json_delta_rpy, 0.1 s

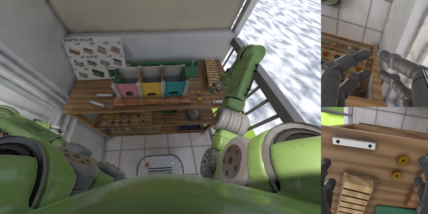R 515 -410 138, 6 -1 -100, -17 99 -2, 126, tips 19 -74 147, 18 74 146, -18 74 146, -18 -74 146. L 295 582 62, 0 0 -100, -24 97 0, 13, tips 19 14 146, 18 -15 146, -18 -14 146, -18 15 147. Base. Camera 100 -3 674, 50 -3 -86, -5 -100 0

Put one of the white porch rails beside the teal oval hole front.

{"right": {"position": {"x": -6.5, "y": -12.7, "z": -18.5}, "rotation": {"roll": 0.1, "pitch": 0.7, "yaw": -2.0}}}
